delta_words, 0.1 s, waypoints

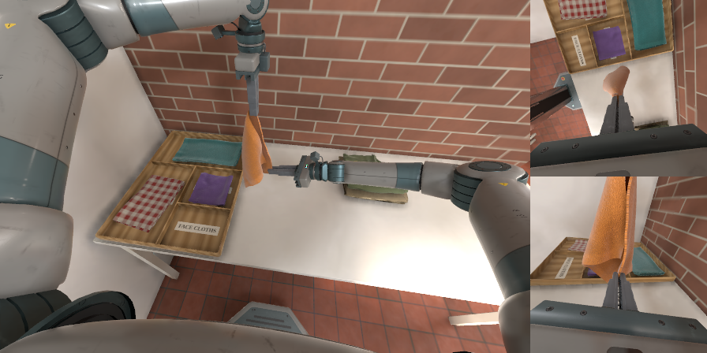R 27 591 525, -88 35 34, 36 0 93, 3. L -34 326 538, 0 100 0, 21 0 98, 3. Base. Head 8 50. Camera 1577, 0 77 64, 100 0 0

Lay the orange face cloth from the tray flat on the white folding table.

R right 8 up 8 near 44 tipnear 1 cw 8 tipright 1 open 1 L left 1 down 1 near 12 ccw 2 tipright 2 close 3 B501500500 E497500
